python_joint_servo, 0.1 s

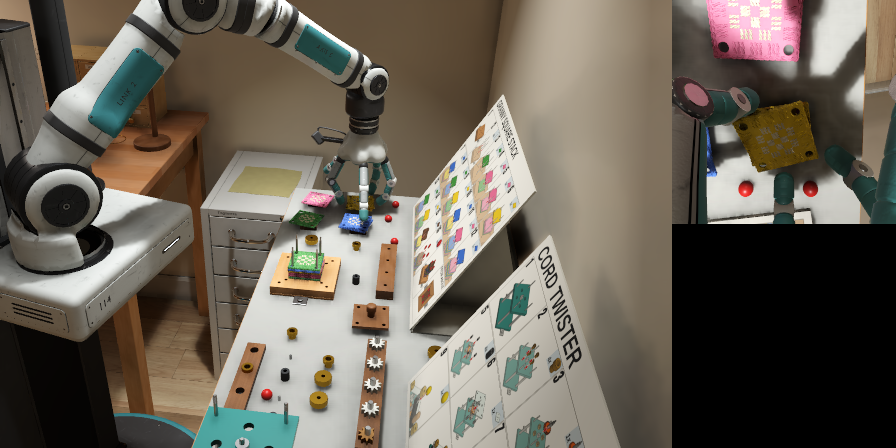R joints -56 36 87 0 57 17, 395 502 29, 0 0 -100, 78 63 0, 69, tips 0 -43 147, 113 -37 129, 25 34 147, -25 34 147, -113 -37 129. Torso joints 540. Base. Camera 748 -686 658, -28 82 -49, 94 34 3
arm.servo_j([-0.981, 0.631, 1.514, 0.002, 0.992, 0.304])
arm.gripper.move(0.069)
arm.move_thumb(0.000, -0.043, 0.147)
arm.move_index(0.113, -0.037, 0.129)
arm.move_middle(0.025, 0.034, 0.147)
arm.move_ring(-0.025, 0.034, 0.147)
arm.move_little(-0.113, -0.037, 0.129)
torso.move(0.540)
base.move(0.000, 0.000, 0.000)

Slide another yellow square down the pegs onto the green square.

arm.servo_j([-0.981, 0.634, 1.522, 0.003, 0.979, 0.304])
arm.move_thumb(0.000, -0.042, 0.147)
arm.move_index(0.114, -0.037, 0.128)
arm.move_little(-0.112, -0.037, 0.129)
